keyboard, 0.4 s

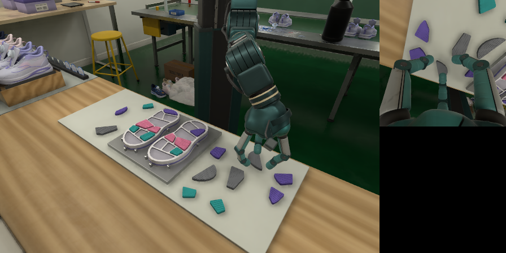R 163 405 422, 0 100 1, -75 -1 66, 44, tips 0 -30 153, 26 15 152, -26 15 152. Base. Camera 1300, -1 59 81, 100 1 0

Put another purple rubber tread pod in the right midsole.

> d59 f23 s14 e12
